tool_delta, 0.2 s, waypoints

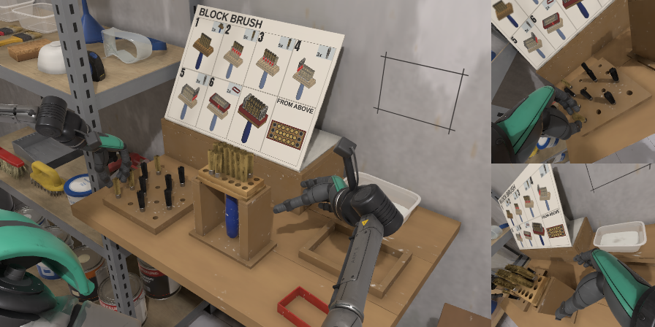R 86 545 756, -79 47 39, 52 17 84, 96, tips 15 -12 123, 21 106 124, 4 106 125, -12 107 122, -28 104 102. L -304 620 937, 0 100 0, -63 0 -78, 17, tips 15 -31 125, 24 -63 126, 6 -65 125, -10 -40 66, -21 -39 60. Base. Camera 692, -1 53 85, 100 1 0

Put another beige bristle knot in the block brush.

Rt500500500i500500500m500500500r500500500l500500500 L500500500500500500491t500495500i499507500m500505500r500499500l500500500 B500500500
